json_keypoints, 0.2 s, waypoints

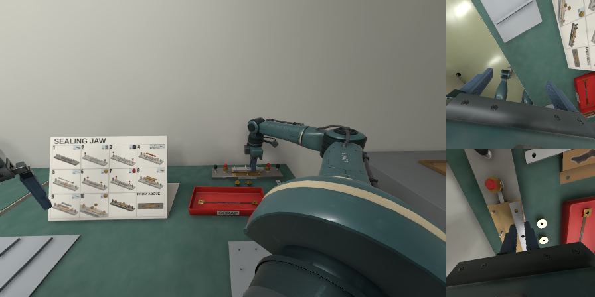R 347 -626 895, -1 0 -100, -65 76 0, 17. L 479 43 1088, 0 0 -100, 0 -100 0, 110. Base. Head -51 28. Camera 87 -71 1310, 55 -69 -47, -78 -63 0
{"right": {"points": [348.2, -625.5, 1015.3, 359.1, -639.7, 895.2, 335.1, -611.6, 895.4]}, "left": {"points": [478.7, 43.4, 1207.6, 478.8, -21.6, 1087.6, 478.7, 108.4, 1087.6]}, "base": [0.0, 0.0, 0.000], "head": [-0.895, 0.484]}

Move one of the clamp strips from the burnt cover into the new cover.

{"right": {"points": [348.7, -624.3, 1012.2, 357.6, -635.7, 892.2, 338.6, -613.5, 892.3]}, "left": {"points": [478.7, 43.4, 1207.6, 478.7, -21.6, 1087.6, 478.6, 108.4, 1087.6]}, "base": [-0.3, 0.5, 0.001]}
